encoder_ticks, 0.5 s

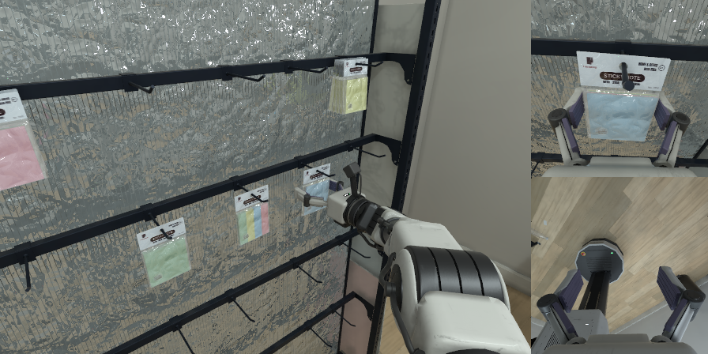R joints 157 0 78 0 -79 0, 563 -248 1172, 0 0 -100, 0 -100 0, 96. L joints 99 -1 36 67 52 125, 896 387 1000, 71 71 0, 71 -71 0, 82. Torso joints 579. Camera 168 375 1383, 88 15 -44, 16 -99 -2
3833,2048,2937,2048,1154,2048,96,3172,2033,2454,2806,2641,3472,82,579

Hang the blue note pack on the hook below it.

3833,2048,2937,2048,1154,2048,96,3175,2032,2458,2806,2642,3472,96,579
